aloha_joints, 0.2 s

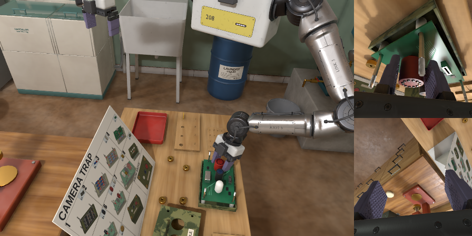R joints 69 59 -48 124 94 -115 62, 409 -300 472, 0 0 -100, 0 100 0, 94. L joints 38 46 -90 115 24 -65 63, 356 174 63, 28 -10 -95, 33 94 0, 42. Torso joints 504. Base. Camera 1013 372 803, -67 -40 -63, -55 84 4
[0.672, 0.809, -1.569, 2.010, 0.425, -1.132, 1.092, 0.44, 1.197, 1.035, -0.841, 2.172, 1.642, -2.010, 1.082, 1.00, 0.504, 0.000, 0.000, 0.000]

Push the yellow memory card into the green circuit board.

[0.674, 0.809, -1.568, 2.010, 0.428, -1.133, 1.091, 0.53, 1.197, 1.035, -0.841, 2.172, 1.642, -2.009, 1.083, 1.00, 0.505, 0.000, 0.000, 0.000]
